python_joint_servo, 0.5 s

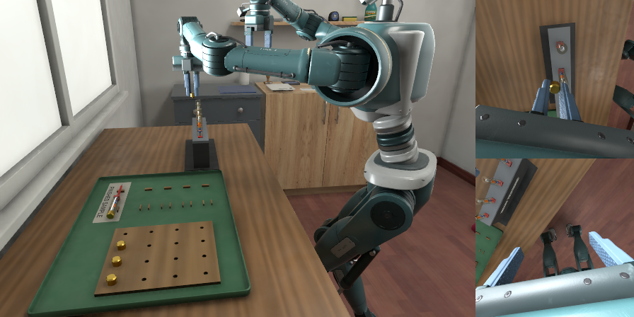R joints 103 10 -68 85 -78 115 -100, 417 -3 331, 0 0 -100, 0 -100 0, 110. L joints 93 20 -78 59 -94 103 151, 586 150 209, -1 0 -100, -93 -38 1, 17. Torso joints 378. Base. Camera -187 1048 442, 51 -77 -38, -84 -55 0
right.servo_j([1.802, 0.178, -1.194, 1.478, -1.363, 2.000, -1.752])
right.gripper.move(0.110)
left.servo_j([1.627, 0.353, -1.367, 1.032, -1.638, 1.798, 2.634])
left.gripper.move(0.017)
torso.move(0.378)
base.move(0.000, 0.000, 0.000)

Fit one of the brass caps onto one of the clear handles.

left.servo_j([1.628, 0.154, -1.385, 0.783, -1.667, 1.751, 2.749])
left.gripper.move(0.009)
